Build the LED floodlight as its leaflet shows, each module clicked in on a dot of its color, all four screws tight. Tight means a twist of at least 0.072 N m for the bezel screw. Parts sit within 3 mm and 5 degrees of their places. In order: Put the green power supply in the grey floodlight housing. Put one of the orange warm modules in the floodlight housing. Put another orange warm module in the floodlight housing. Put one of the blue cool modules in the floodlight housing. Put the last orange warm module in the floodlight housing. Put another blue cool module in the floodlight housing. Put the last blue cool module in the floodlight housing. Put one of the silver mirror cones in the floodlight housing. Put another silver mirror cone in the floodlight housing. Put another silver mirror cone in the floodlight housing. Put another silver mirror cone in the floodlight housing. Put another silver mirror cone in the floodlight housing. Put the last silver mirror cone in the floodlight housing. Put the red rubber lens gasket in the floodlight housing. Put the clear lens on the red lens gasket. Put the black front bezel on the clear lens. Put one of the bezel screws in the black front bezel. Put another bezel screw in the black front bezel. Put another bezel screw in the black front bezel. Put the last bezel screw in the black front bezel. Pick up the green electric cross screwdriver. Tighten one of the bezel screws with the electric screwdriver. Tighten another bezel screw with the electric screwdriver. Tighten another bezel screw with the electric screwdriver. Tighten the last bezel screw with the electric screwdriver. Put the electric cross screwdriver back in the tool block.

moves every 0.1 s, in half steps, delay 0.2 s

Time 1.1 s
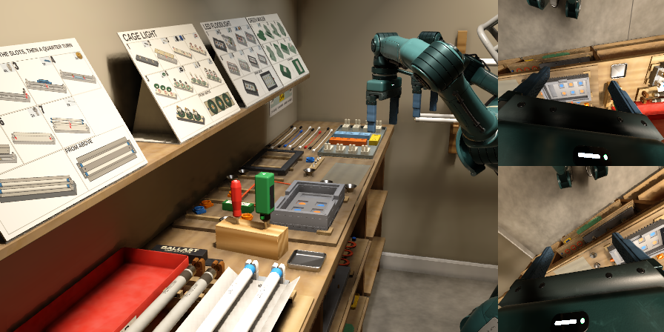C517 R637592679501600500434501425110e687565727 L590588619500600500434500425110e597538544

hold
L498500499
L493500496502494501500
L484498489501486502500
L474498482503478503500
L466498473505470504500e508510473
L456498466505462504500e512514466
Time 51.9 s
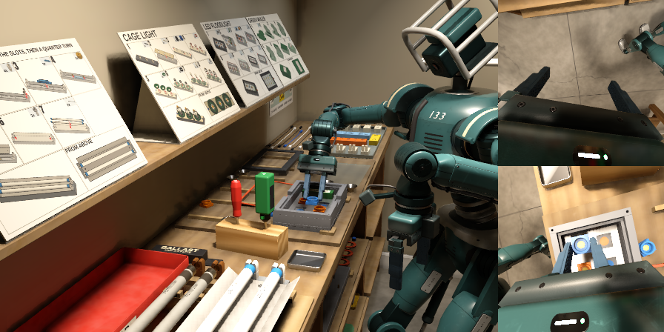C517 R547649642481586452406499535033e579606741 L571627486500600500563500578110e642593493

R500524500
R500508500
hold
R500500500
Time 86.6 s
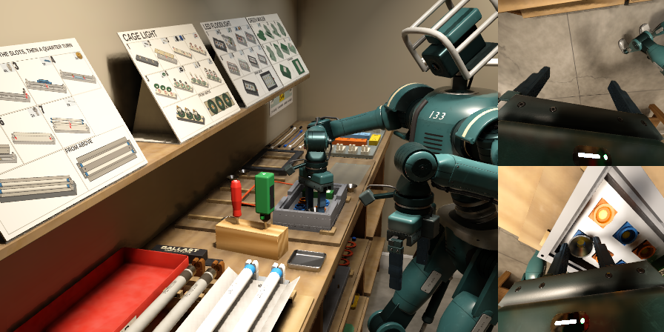C517 R548657643500600500451500587045e562613716 L570627486500600500563500578110e642593493

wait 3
R500500500500500500514
R500500500500500500505
hold
hold
R500498500
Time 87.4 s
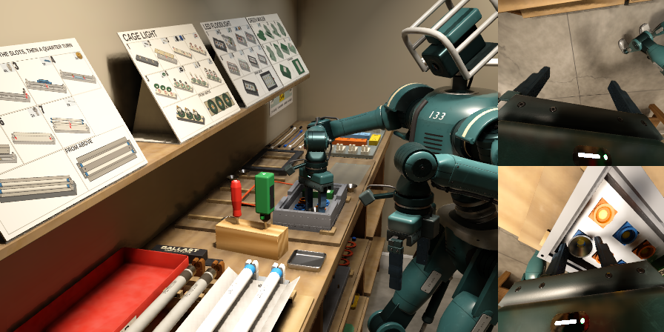C517 R548657643500600500451500587051e562613716 L570627486500600500563500578110e642593493

R500490500
R500480500
R500472500
R503470509
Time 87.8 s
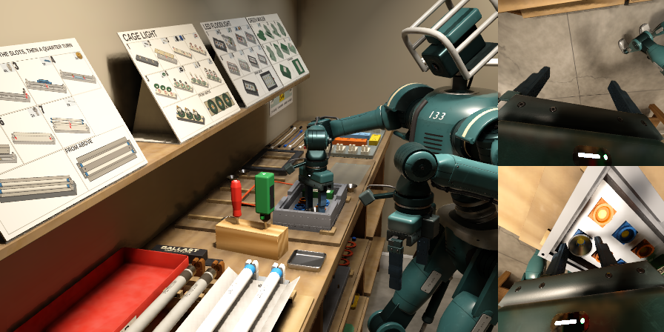C517 R548656643500600500451500587050e561613716 L570627486500600500563500578110e642593493

R510470536e511474534
R518476566e527462564
R524488595500502500500e552464592
R529498613500504500514
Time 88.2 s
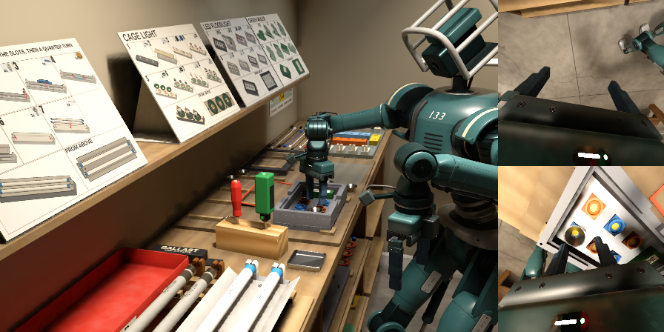C517 R549649648500600500451500587050e562609719 L570627486500600500563500578110e642593493

R531500620500504500500
R533500620
R533500620502504499500
R531500620
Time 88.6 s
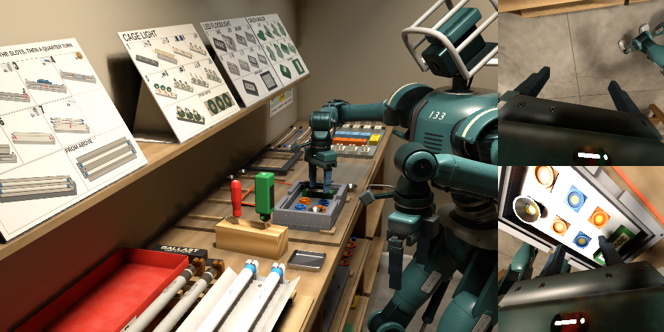C517 R556649673499600499453500588064e577602741 L570627486500600500563500578110e642593493

R531500620500504500500
R531500622500504500500
R533500622
R531502615502504501500
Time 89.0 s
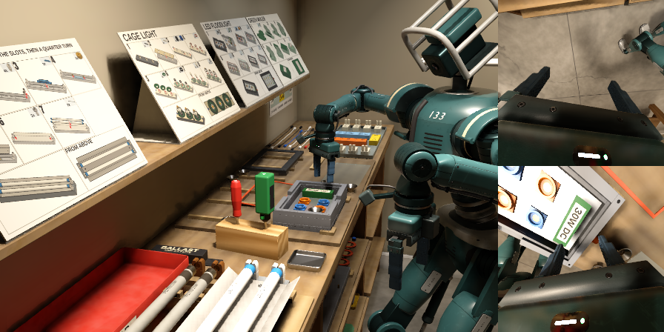C517 R562649699499600499455500589064e605593758 L570627486500600500563500578110e642593493

R528506604e598464500
R523516586e567476493
R513536556501502498500e532486497
R506548529
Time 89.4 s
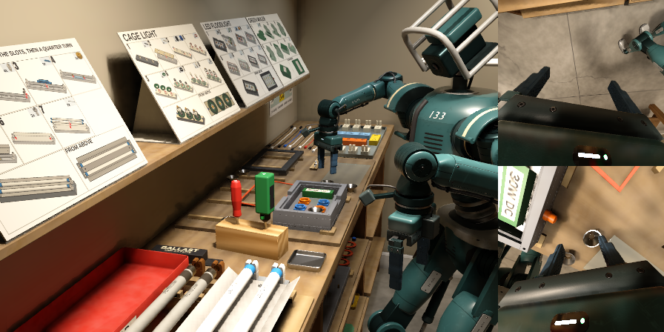C517 R568650723499600500457500590064e631582761 L570627486500600500563500578110e642593493

R501544511
R501534502
hold
hold
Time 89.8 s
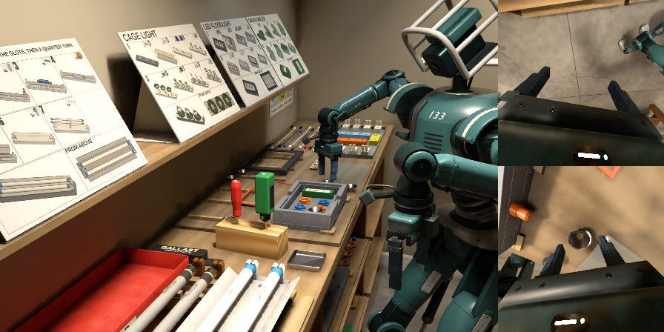C517 R570659729500600500458500591064e634580761 L570627486500600500563500578110e642593493

R500500500
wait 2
R499508498
R499514498
R499518498
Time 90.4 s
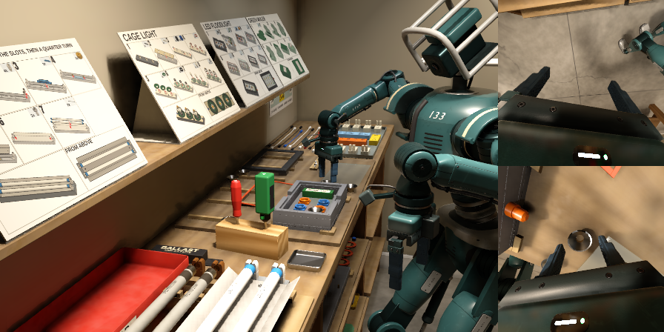C517 R570660729500600500458500591064e634580761 L570627486500600500563500578110e642593493

R499516498500498500460
R499510498499498502460
R499504498499500502460
R500500500500500500460
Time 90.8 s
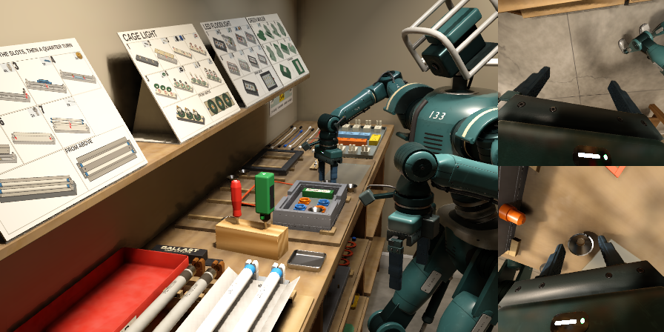C517 R569664728500600500457500590058e632581761 L570627486500600500563500578110e642593493

R500500500500500500490
R500500500500500500490
R500498500500500500490
R501486498
R500470494
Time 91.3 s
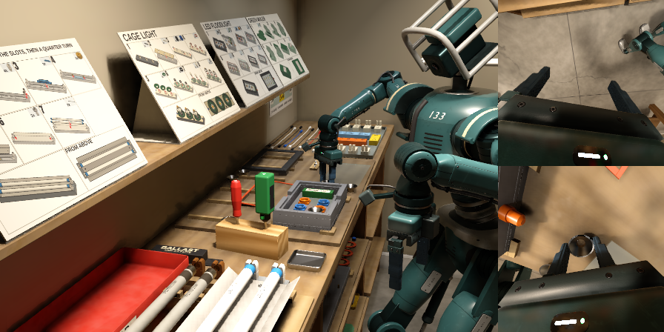C517 R569664728499600500457500590045e632581761 L570627486500600500563500578110e642593493

R493456473500502500500
R486448448
R481444423501502498500
R476444405500504500500
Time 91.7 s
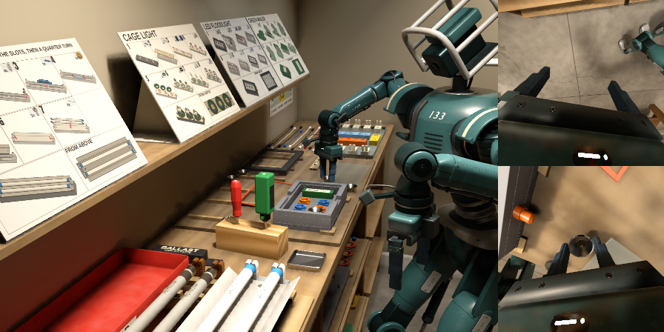C517 R569658725499600500458500591045e632581761 L571627486500600500563500578110e642593493

R473454394500504500500
R473464388498504499500
R471480385498504499500
R472492383500506500500e367544450
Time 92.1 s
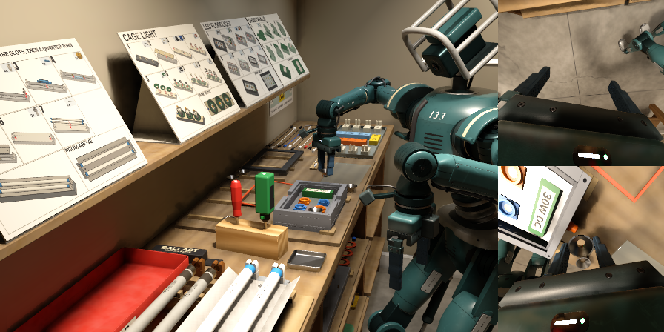C517 R564646706499600500460499592045e616588761 L570627486500600500563500578110e642593493

R470500383500506500500
R470504383500504500500
R475506388498504499500
R477510401
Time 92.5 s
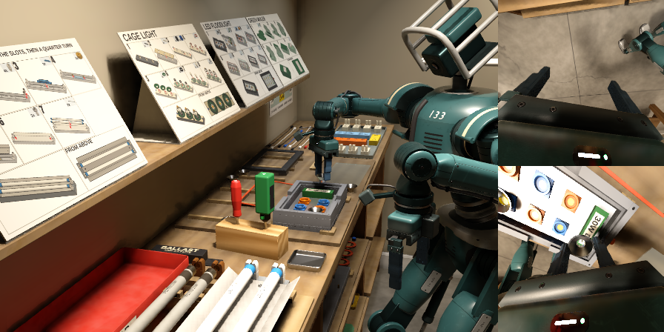C517 R558644680499600500463499593045e587598749 L570627486500600500563500577110e642593493

R482526428499502502500
R488540457
R495544482
R499536496498500499500
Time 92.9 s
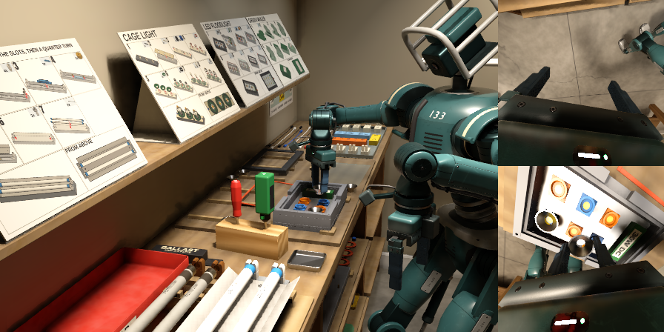C517 R553647659499600501465499594045e569605732 L570627486500600500563500578110e642593493

R500520500
hold
R500500500
hold
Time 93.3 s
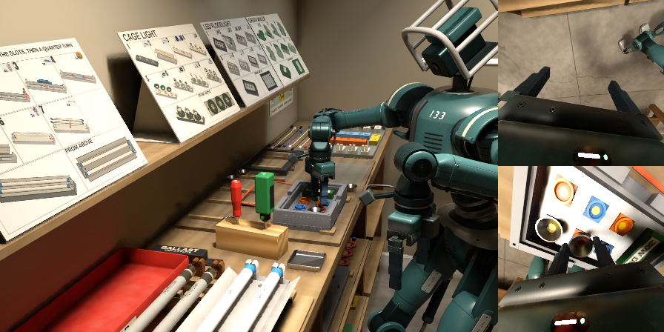C517 R553654657500600500466500594045e569608730 L570627486500600500563500578110e642593493

hold
R502504499
R505508497
R503512497
R500512500
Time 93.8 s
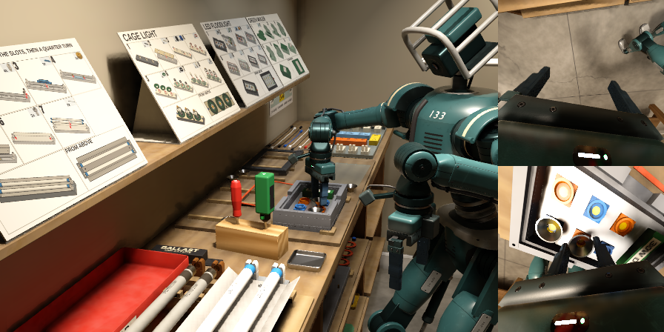C517 R553655657500600500466500594045e569608730 L570627486500600500563500578110e642593493

R500512500
R500510500
R500506500
hold
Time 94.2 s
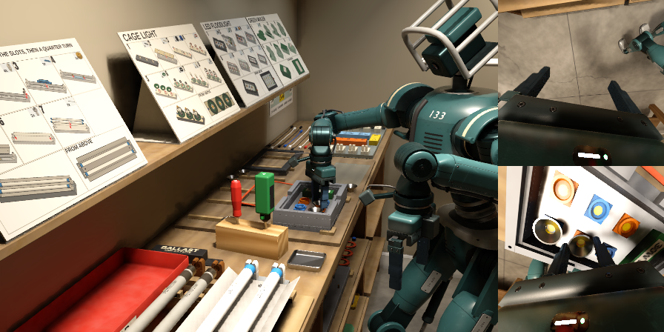C517 R553657657500600500466500594045e569609730 L570627486500600500563500578110e642593493

hold
R500500500
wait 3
R500500500500500500514
R500500500500500500510
hold
